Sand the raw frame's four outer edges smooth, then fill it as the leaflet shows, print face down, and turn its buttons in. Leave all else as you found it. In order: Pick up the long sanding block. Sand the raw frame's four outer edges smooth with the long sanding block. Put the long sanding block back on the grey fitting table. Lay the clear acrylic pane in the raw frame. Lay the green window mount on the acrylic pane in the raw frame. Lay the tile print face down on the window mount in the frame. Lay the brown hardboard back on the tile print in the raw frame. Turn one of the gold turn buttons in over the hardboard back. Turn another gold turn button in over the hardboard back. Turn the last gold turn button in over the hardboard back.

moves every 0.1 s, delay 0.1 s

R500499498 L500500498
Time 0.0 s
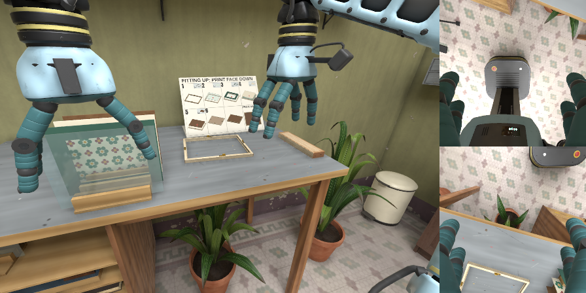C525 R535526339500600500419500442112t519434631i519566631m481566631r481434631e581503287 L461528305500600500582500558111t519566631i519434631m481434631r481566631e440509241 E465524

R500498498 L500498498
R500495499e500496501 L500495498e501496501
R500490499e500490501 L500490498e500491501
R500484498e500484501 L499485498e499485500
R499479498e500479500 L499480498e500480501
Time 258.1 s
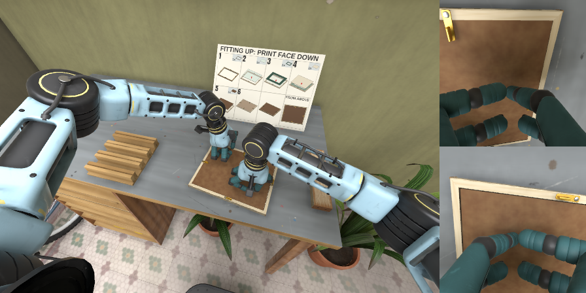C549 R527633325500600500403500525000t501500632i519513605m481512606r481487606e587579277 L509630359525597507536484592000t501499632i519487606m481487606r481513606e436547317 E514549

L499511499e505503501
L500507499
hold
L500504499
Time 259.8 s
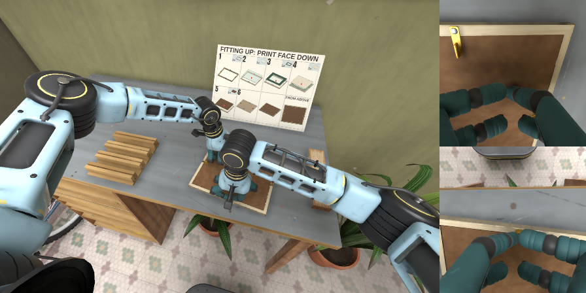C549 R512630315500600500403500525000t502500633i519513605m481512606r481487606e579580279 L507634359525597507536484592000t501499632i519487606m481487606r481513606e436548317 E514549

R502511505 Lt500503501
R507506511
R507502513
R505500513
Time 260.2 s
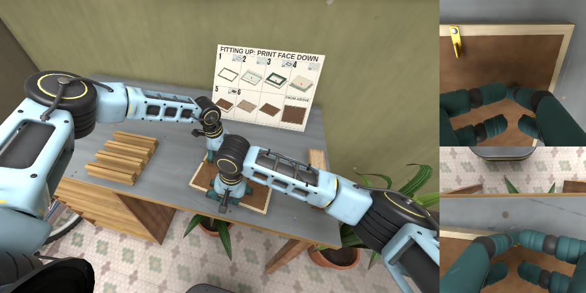C549 R511633315500600500403500525000t502500633i519513605m481512606r481487606e578581279 L507634359525597507536484592000t501499632i519487606m481487606r481513606e436548317 E514549

R501500513
R499499513
R498499510t499500499
R498498506
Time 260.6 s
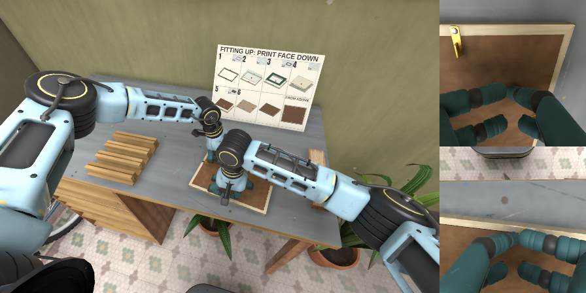C549 R511633320500600500403500525000t502500633i519513605m481512606r481487606e576580280 L507634359525597507536484592000t501499632i519487606m481487606r481513606e436548317 E514549

R500493501t499501499
R506488499
R522489503
R538494508
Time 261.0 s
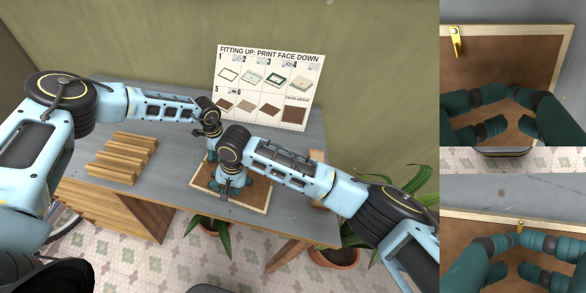C549 R511631321500600500403500525000t501501632i519513605m481512606r481487606e576579281 L507634359525597507536484592000t501499632i519487606m481487606r481513606e436548317 E514549

R552498513
R559500515
R562500515 Lt500503502
R562500515
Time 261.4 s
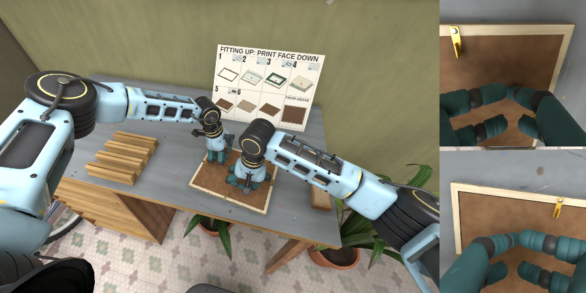C549 R527629325500600500403499525000t501501632i519513605m481512606r481487606e587578278 L507634359525597507536484592000t501499632i519487606m481487606r481513606e436548317 E514549

R559500515
R553501514 Lt501505502
R535507510 Lt501503501
R515512505
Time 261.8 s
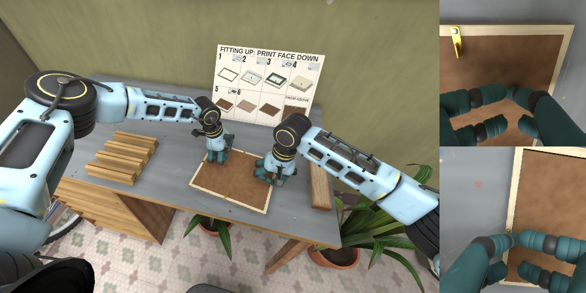C549 R547630331499600500403499525000t501501632i519513605m481512606r481487606e598576273 L507633359525597507536484592000t501499633i519487606m481487606r481513606e435548317 E514549

R498511505 Lt501505502
R489506507 Lt501504501
R486502506e488497510
R486500504 Lt501504501
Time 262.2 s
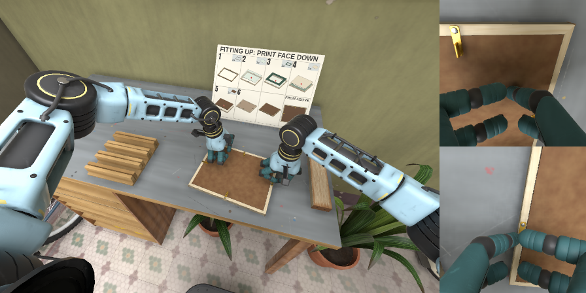C549 R550633333500600500403500525000t501501632i519513605m481512606r481487606e597577273 L507633359525597507536484592000t501500632i519487606m481487606r481513606e435548317 E514549

R486500500t500500501
R487500497 Lt500502501
R489500496 Lt500504502
R494499497t500499500
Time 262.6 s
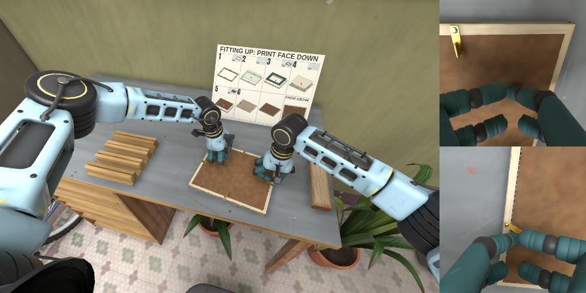C549 R545633334500600500403500525000t501500633i519513605m481512606r481487606e594576275 L507633359525597507536484592000t502500632i519487606m481487606r481513606e435548317 E514549

R498493500 Lt500502502
R501488503 Lt500503502
R501488503t500501499
hold
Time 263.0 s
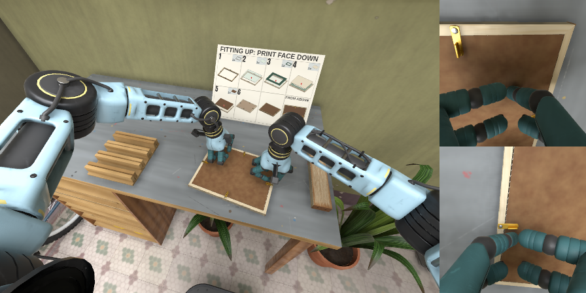C549 R544631333500600500403500525000t501499633i519513605m481512606r481487606e594576275 L507633359525597507536484592000t501499632i519487606m481487606r481513606e436548317 E514549

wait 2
R501500500
hold
Lt501504501
hold
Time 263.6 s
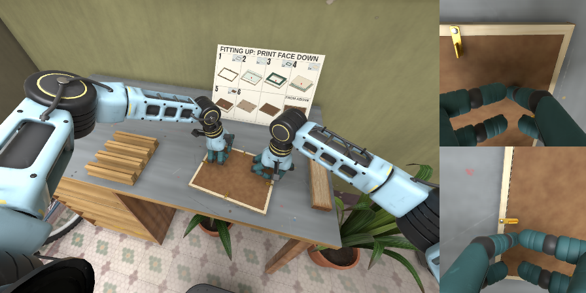C549 R544629334500600500403500525000t501500632i519513605m481512606r481487606e594575276 L507633359525597507536484592000t501499632i519487606m481487606r481513606e436548317 E514549

R501500501
hold
Lt501503502
hold
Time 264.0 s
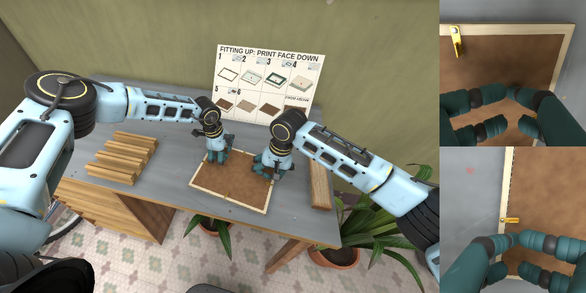C549 R544629334500600500403500525000t501500632i519513605m481512606r481487606e594575276 L507633359525597507536484592000t501500632i519487606m481487606r481513606e436548317 E514549

hold
R500496499 L500499499
R500490498 L499493499
R504482494 L494483499
R509476488 L485474497t499500500
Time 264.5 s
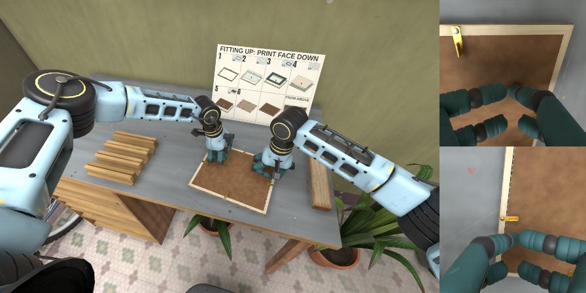C549 R544627334500600500403500525000t501500632i519513605m481512606r481487606e594574275 L507632358525597506536485592000t502502633i519487606m481487606r481513606e435547316 E514549

R518475476 L470470495t499498499
R526476465 L457470494
R533478458 L449471494t500498499
R535480456 L446472493
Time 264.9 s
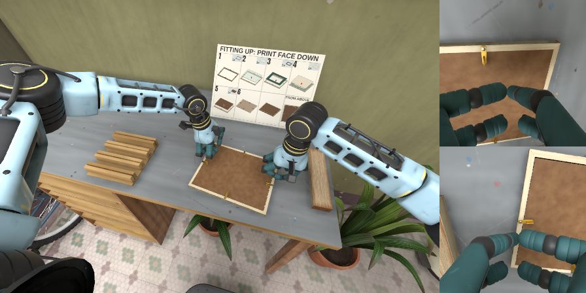C549 R551619325500600501403500525000t501500632i519513605m481512606r481487606e602572271 L496622357525597507536484592000t501501633i519487606m481487606r481513606e425542313 E514549

R536480455 L445472493
R535481457 L446473493
R529484463 L455477494
R522488472 L466483495
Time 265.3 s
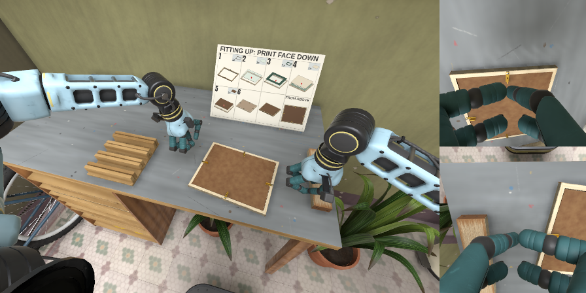C549 R563612311500600502403499525000t501500632i519513605m481512606r481487606e615570258 L477613355525596507536484592000t501500632i519487606m481487606r481513606e408539304 E514549

R513493483 L480490497
hold
hold
hold
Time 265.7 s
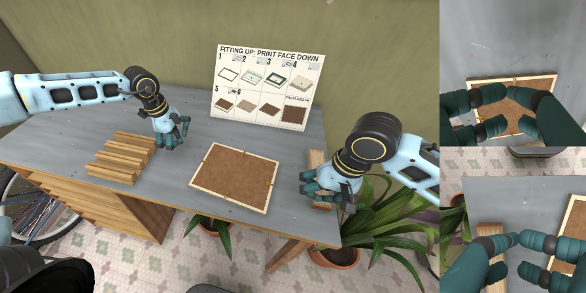C549 R567610306500600501403500525000t501500632i519513605m481512606r481487606e620568251 L471610355525597507536484592000t501499632i519487606m481487606r481513606e402539300 E514549

hold
hold
hold
hold
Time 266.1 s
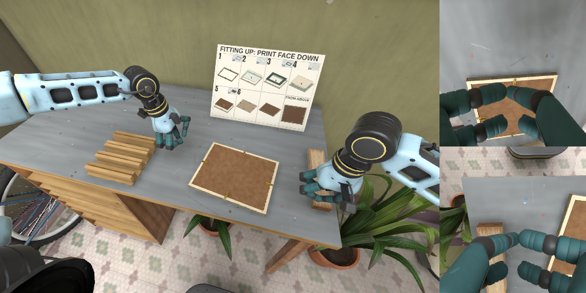C549 R567610305500600500403500525000t501500632i519513605m481512606r481487606e620568251 L471610354525597506536485592000t501499632i519487606m481487606r481513606e402539300 E514549

R499499498 L499499499
hold
hold
hold
hold
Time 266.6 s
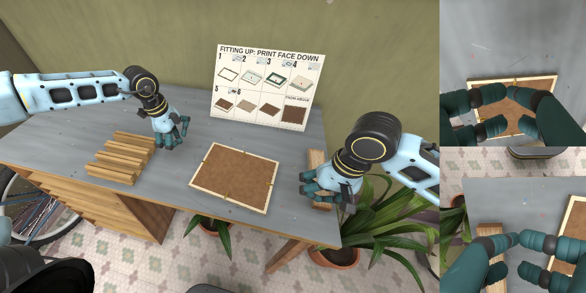C549 R567609305500600500403500525000t501500632i519513605m481512606r481487606e620568251 L470609354525597506536485592000t501499632i519487606m481487606r481513606e402539299 E514549

hold
hold
hold
hold
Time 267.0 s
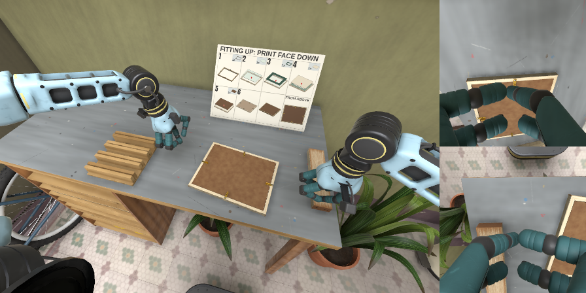C549 R567609305500600500403500525000t501500632i519513605m481512606r481487606e620568251 L470609354525597506536485592000t501499632i519487606m481487606r481513606e402539299 E514549

hold
hold
hold
hold
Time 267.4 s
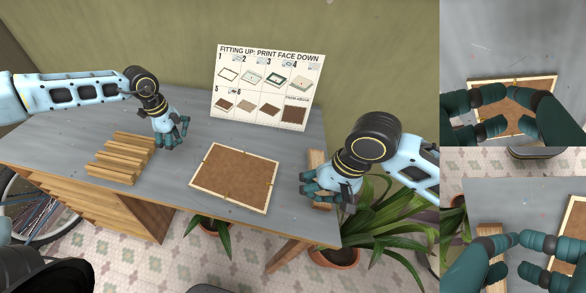C549 R567609305500600500403500525000t501500632i519513605m481512606r481487606e620568251 L470609354525597506536485592000t501499632i519487606m481487606r481513606e402539299 E514549

done
